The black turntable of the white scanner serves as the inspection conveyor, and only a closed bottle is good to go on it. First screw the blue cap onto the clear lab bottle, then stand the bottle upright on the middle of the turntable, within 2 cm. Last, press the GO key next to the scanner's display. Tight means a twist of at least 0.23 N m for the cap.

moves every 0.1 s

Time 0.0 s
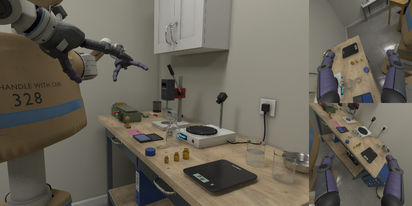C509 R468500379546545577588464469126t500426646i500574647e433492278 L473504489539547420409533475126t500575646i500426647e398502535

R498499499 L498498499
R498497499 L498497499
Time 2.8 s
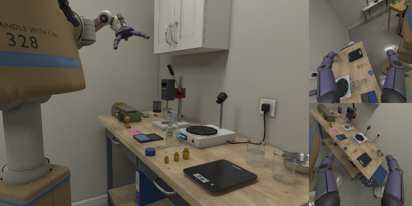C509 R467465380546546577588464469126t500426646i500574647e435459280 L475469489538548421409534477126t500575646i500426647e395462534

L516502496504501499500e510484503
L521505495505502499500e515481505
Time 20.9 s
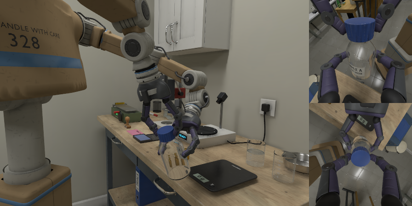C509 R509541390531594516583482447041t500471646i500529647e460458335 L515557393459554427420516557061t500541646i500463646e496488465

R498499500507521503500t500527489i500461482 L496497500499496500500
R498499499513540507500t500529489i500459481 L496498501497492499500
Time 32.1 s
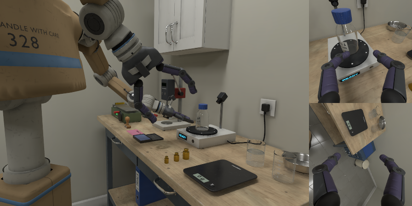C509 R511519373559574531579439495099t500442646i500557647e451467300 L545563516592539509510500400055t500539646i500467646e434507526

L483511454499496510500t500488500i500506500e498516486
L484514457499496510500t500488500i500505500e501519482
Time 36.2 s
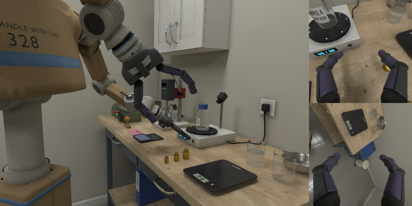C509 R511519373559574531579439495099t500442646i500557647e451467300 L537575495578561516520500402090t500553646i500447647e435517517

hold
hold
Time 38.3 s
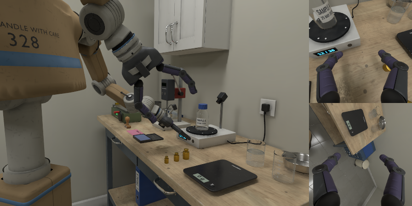C509 R511519373559574531579439495099t500442646i500557647e451467300 L537575495578561516520500402090t500553646i500447647e435517517

hold
hold
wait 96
done
